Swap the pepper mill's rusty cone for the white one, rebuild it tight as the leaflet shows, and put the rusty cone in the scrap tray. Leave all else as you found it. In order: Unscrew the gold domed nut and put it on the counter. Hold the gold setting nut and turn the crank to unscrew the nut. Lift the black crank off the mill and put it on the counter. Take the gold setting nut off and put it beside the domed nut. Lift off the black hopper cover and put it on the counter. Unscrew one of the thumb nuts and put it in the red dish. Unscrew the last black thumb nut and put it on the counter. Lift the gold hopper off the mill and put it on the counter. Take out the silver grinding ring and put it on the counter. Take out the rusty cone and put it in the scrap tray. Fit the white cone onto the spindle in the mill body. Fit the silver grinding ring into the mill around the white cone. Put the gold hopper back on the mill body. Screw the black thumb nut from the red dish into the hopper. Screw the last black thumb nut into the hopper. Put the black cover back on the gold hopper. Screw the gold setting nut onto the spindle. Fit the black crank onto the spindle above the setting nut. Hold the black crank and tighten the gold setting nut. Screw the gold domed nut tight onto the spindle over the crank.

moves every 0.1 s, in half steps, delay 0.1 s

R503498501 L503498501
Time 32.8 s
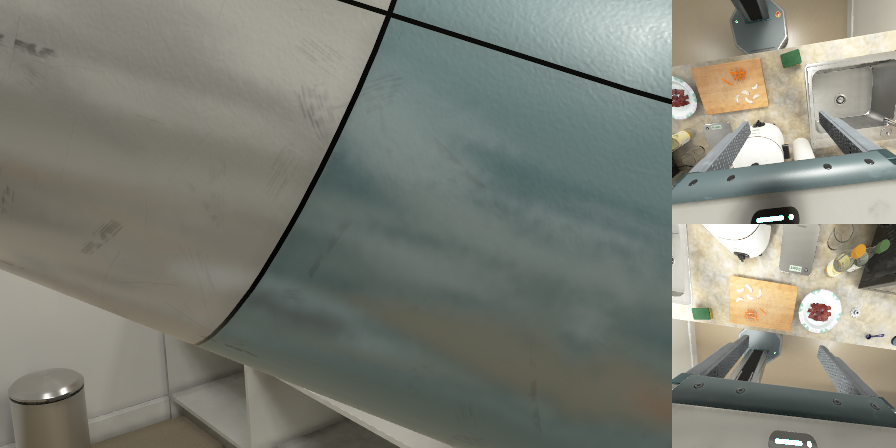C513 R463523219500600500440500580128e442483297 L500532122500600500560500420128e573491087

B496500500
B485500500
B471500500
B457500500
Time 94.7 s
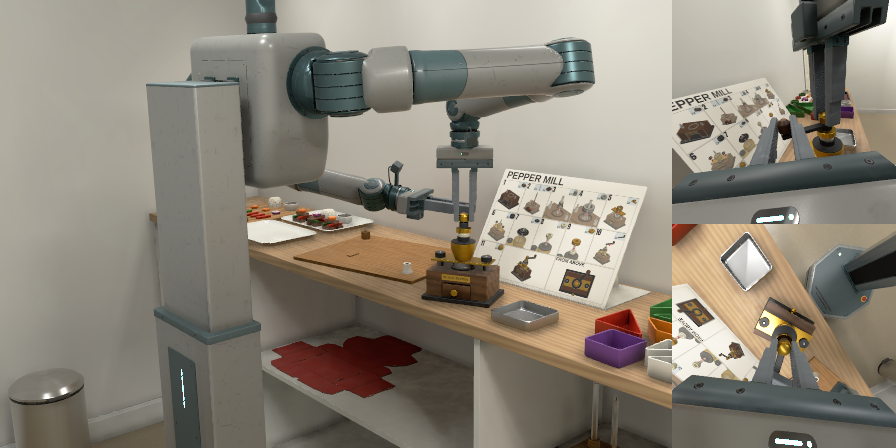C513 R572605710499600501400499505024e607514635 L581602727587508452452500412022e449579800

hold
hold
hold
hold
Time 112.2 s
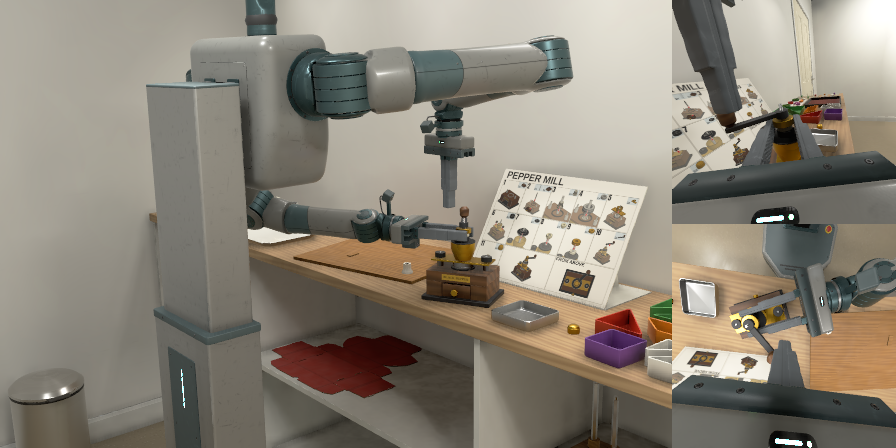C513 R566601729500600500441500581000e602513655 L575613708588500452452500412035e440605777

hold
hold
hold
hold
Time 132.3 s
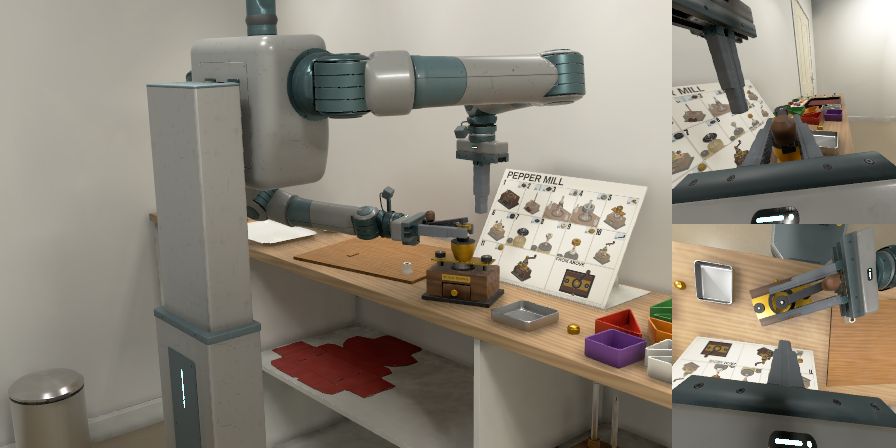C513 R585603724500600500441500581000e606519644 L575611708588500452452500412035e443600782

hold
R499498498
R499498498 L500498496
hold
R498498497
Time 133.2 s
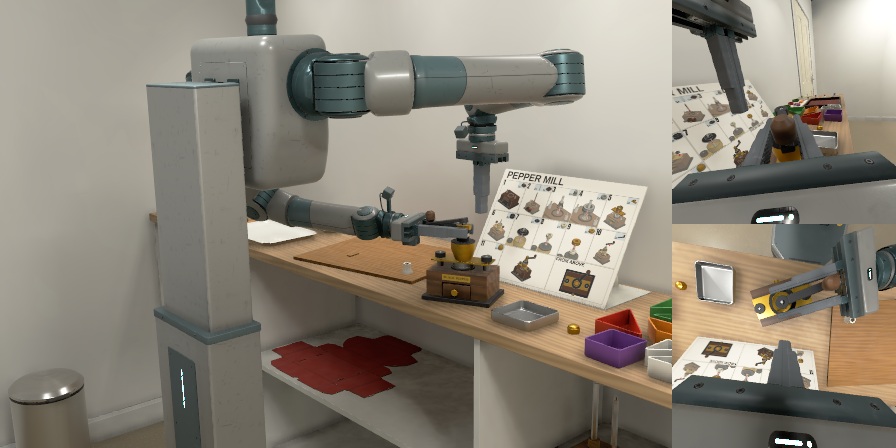C513 R585603724500600500441500581000e606519643 L575611708588500452452500412035e443600782

R497492495500508500514
R491484489500522500508
R486474480500536500500
R483468475500544500506
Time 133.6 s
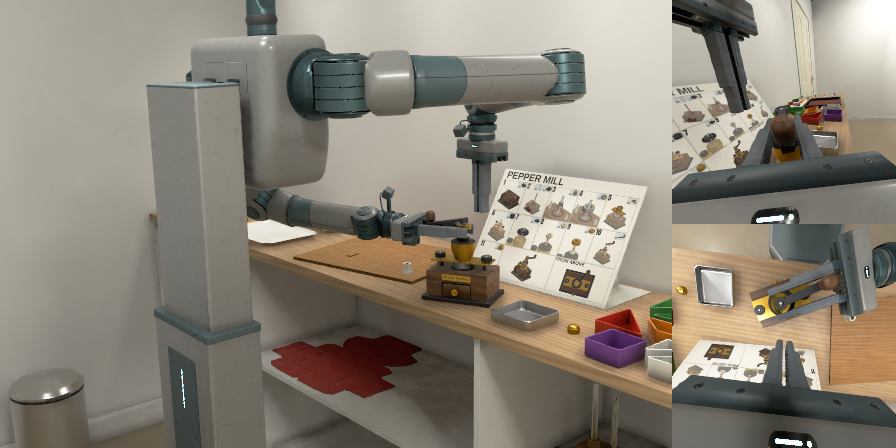C513 R585603724500600500444500583006e606519643 L575611708588500452452500412035e443600782

R483470473501546497510
R480480477500546496500e501484490
R478492478499544494503e500488500
R478500481499542494500
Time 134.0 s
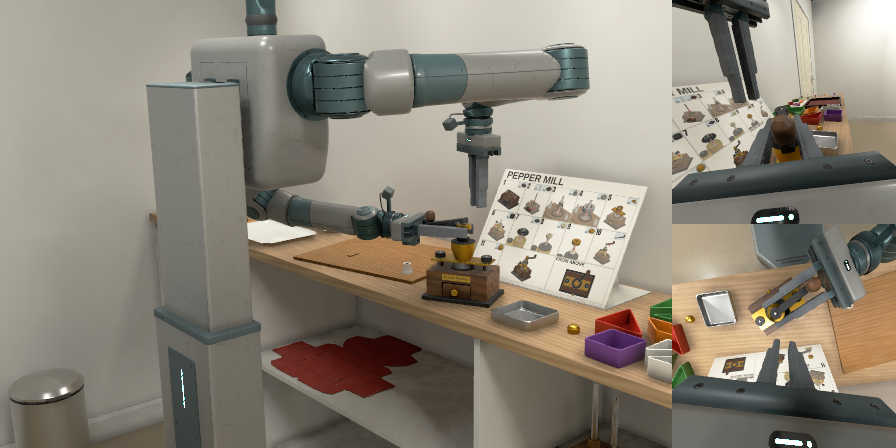C513 R582598720501600500468500595019e606516640 L575611708588500452452500412035e443600783

R478502481500542491504
R479502480500542491500
R478500478500544491504
R479500480500544491500
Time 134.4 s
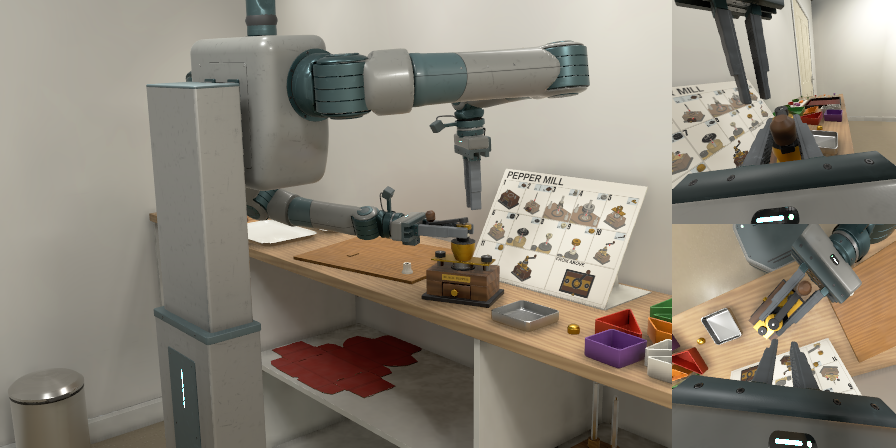C513 R579599717506600499491501600027e606515640 L575611708588500452452500412035e443600783

R478500481500542491504
R478502481500542491500
R478502481500542491503
R479504480500544491500
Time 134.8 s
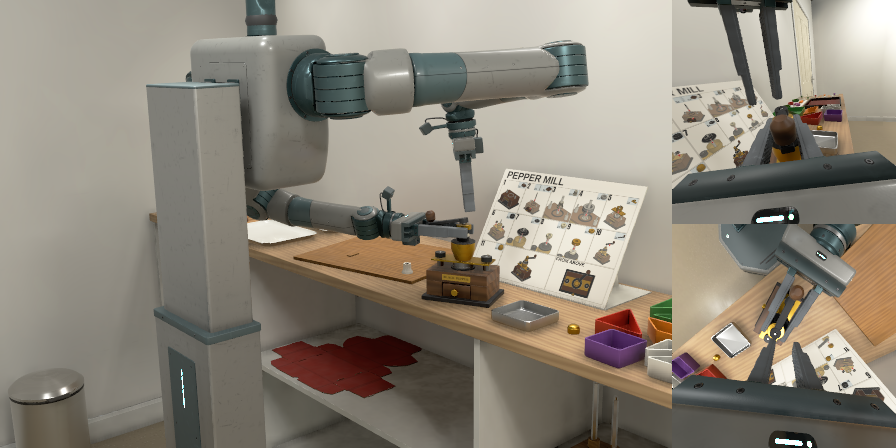C513 R575599714510599497514501599034e606515641 L575611708588500452452500412035e443600783

R478502478500544491504
R478502478500542491500e496498518
R480502481500536491500 Le500502496
hold
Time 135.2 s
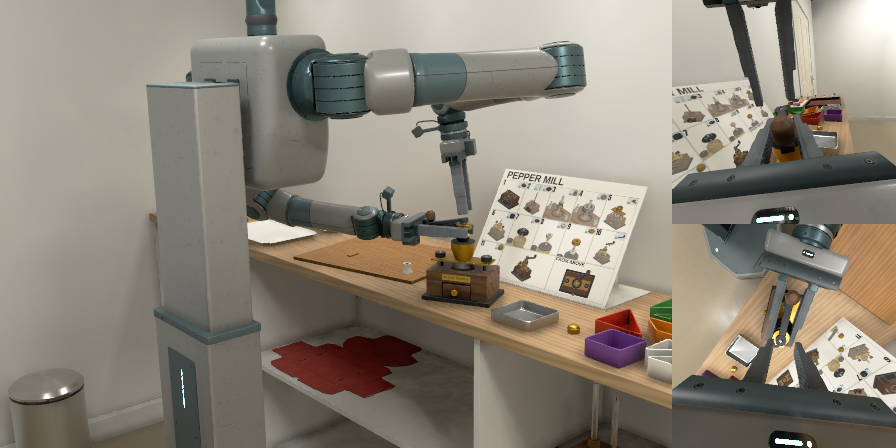C513 R572600711514599494537500593038e606516643 L575611708588500452452500412035e443600783

R492500493
hold
hold
hold
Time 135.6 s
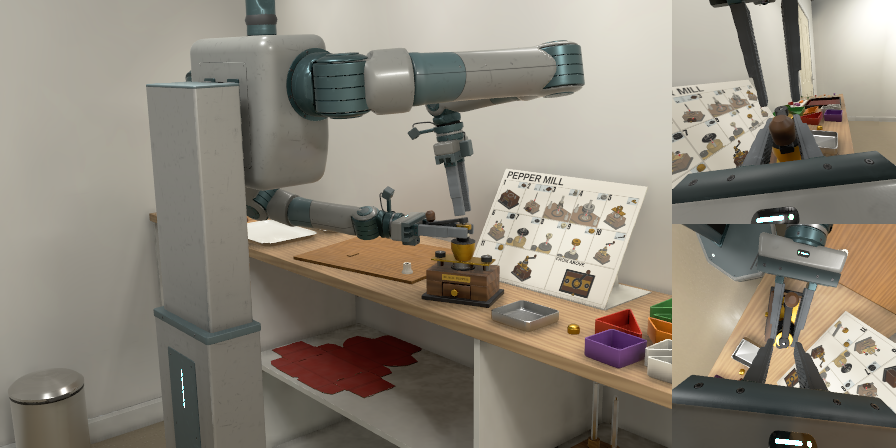C513 R571600710515599493544500590038e605515645 L575611708588500452452500412035e443600783

R498506497500500500497
R499514498500500500495
R499520498
R500524500500500500497
R499524498
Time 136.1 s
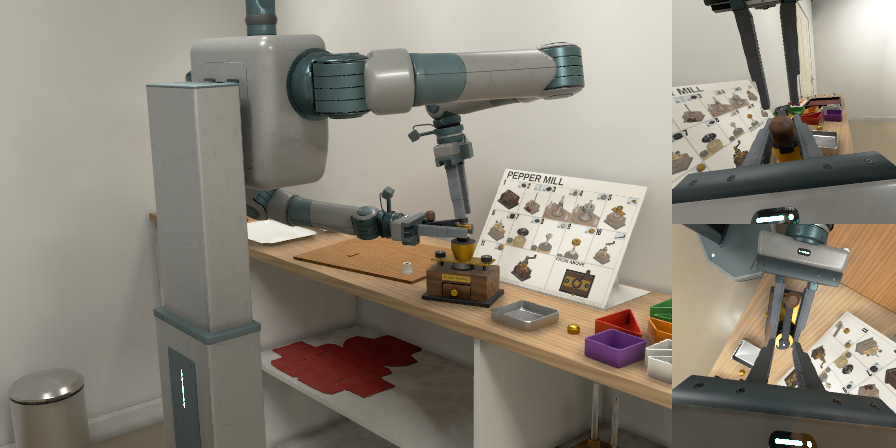C513 R571602710515599493544500590033e605516645 L575611708588500452452500412035e443600783

R499522498
R499514498
hold
R499502498
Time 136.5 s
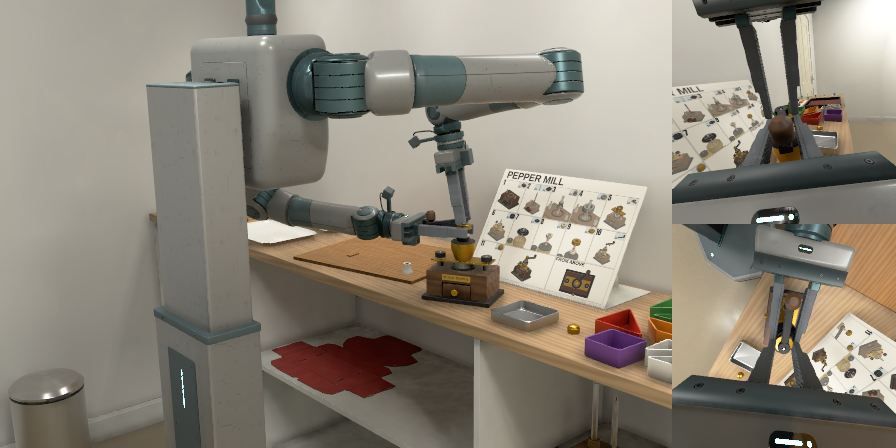C513 R571606710515599493544500590030e605519645 L575611708588500452452500412035e443600783

R499500498500500500479
hold
hold
hold
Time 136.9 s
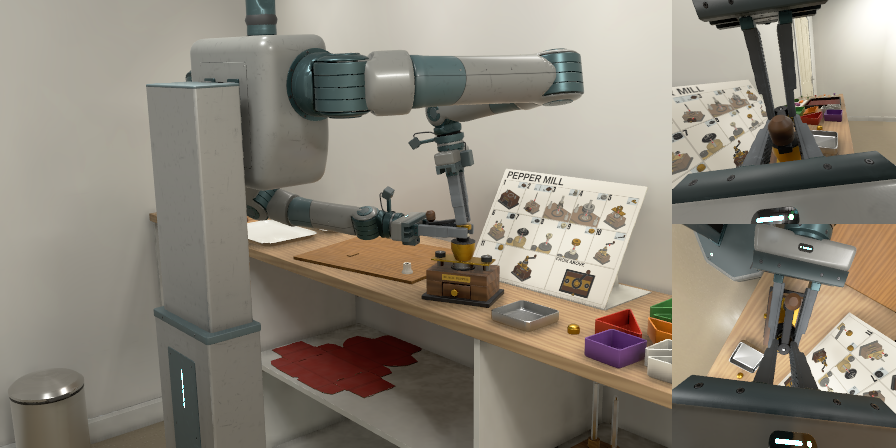C513 R572606710515599493544500590021e605519645 L575611708588500452452500412035e443600783

hold
hold
R499498498501500502500
R499498498503500505500
R499498498506500510500
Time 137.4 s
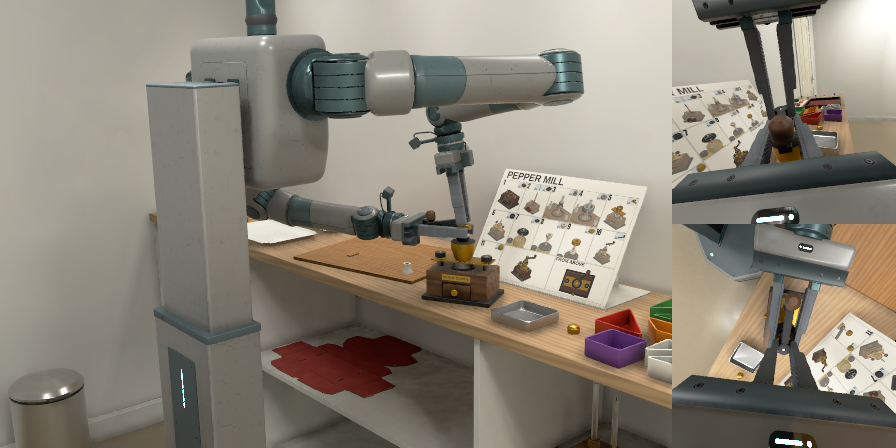C513 R572606710515599493544500590021e605519645 L575611708588500452452500412035e443600783

R497496499509500516500
R497496499510500517500
R497496499508500518500
R497496499508500518500
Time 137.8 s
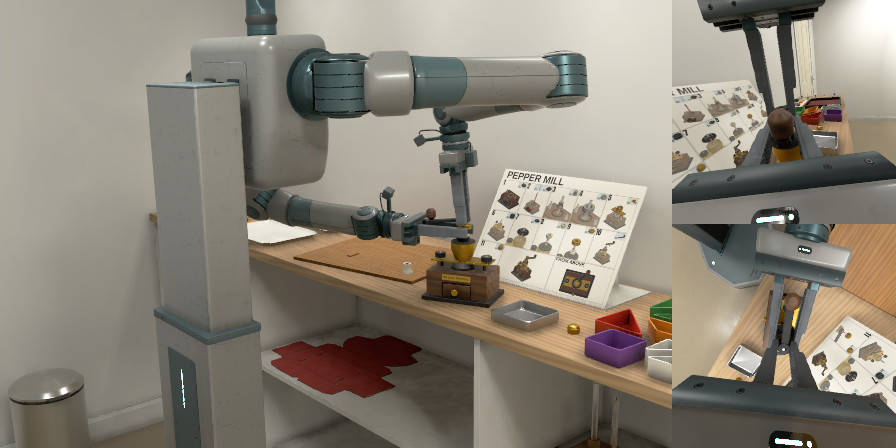C513 R572606710508600496544500590021e606520640 L575611708588500452452500412035e443600783

R497492499
R497488499
R497486499502500503500
R497484499
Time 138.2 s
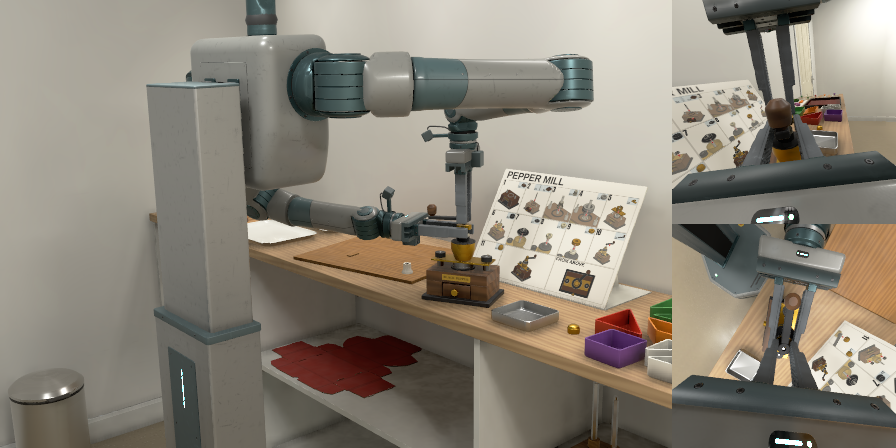C513 R572605710501600500544500590021e607521635 L575611708588500452452500412035e443600783

R497484499
R497484499
R497482499
R497478499
